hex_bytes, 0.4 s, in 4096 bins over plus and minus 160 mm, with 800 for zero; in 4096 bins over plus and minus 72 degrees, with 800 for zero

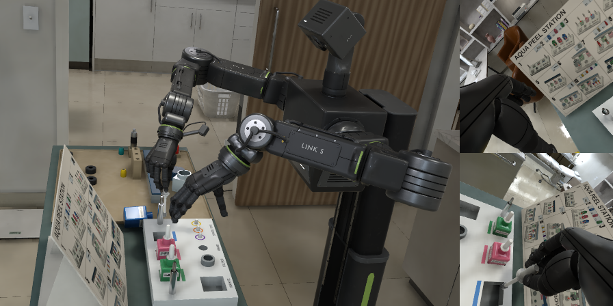R -93 647 1272, 4 100 -2, -32 -1 -95, 4, tips 13 30 105, 21 48 106, 4 44 105, -8 36 49, -18 34 44. L 0 546 971, 0 100 0, 97 0 23, 81, tips 13 10 103, 18 -89 104, 3 -90 105, -11 -90 102, -24 -88 86. Base. Camera 836, 4 39 92, 99 -11 0

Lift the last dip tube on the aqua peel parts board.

7FB7FC804800800800FFF8008008008008008008107F78028008008008008008007FC801801800800800000800800800800800800800800800800800800800800800800800800
